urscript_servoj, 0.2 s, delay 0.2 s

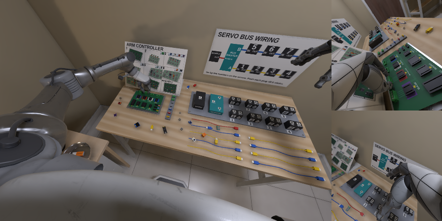R joints 55 94 -44 97 -71 57 -166, 584 -367 389, -5 29 -95, 99 17 0, 104, tips 9 -10 133, 25 112 135, 6 113 135, -11 113 131. L joints 51 51 -53 71 110 -67 -73, 672 300 36, 0 -4 -100, -4 100 -4, 5, tips 16 -35 134, 17 -65 135, 7 -48 68, -11 -46 60. Torso joints 761. Base. Head 14 54. Camera 125 17 650, 56 14 -81, 25 -97 0
servoj([0.9606, 1.6380, -0.7689, 1.6998, -1.2363, 1.0032, -2.9050]) # right
rq_move(0) # right
set_thumb([0.009, -0.010, 0.133]) # right
set_index([0.025, 0.112, 0.135]) # right
set_middle([0.006, 0.113, 0.135]) # right
set_ring([-0.011, 0.113, 0.131]) # right
servoj([0.8870, 0.8971, -0.9246, 1.2356, 1.9132, -1.1708, -1.2725]) # left
rq_move(242) # left
set_thumb([0.016, -0.035, 0.134]) # left
set_index([0.017, -0.065, 0.135]) # left
set_middle([0.007, -0.048, 0.068]) # left
set_ring([-0.011, -0.046, 0.060]) # left
set_torso([0.761])
set_base([0.000, 0.000, 0.0000])
set_head([0.2504, 0.9500])

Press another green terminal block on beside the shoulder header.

set_middle([0.007, 0.113, 0.135]) # right
servoj([0.8881, 0.8948, -0.9238, 1.2298, 1.9129, -1.1736, -1.2753]) # left
rq_move(240) # left
set_thumb([0.016, -0.034, 0.134]) # left
set_index([0.018, -0.065, 0.135]) # left
set_middle([0.007, -0.047, 0.068]) # left
set_ring([-0.011, -0.045, 0.060]) # left
set_base([0.000, 0.000, 0.0001])
set_head([0.2520, 0.9487])
